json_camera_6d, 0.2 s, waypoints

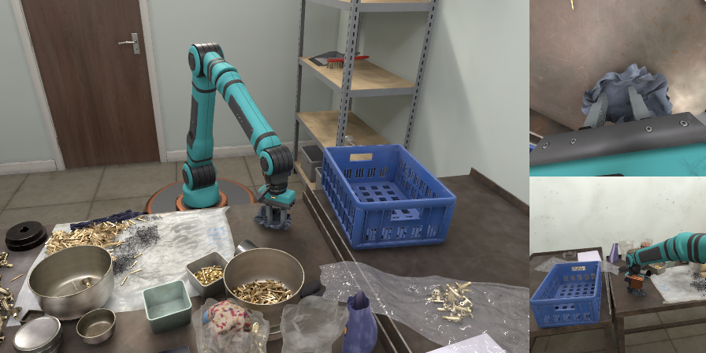R 39 150 1277, 1 89 46, -89 -20 41, 37. Camera 1511, 1 -88 -47
{"arm": {"position": [0.039, 0.150, 1.277], "rotation": [-0.456, 0.417, -0.786, -0.890, -0.203, 0.408], "gripper": 0.037}}

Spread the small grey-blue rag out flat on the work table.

{"arm": {"position": [0.066, 0.158, 1.271], "rotation": [-0.456, 0.422, -0.783, -0.890, -0.212, 0.404], "gripper": 0.068}}
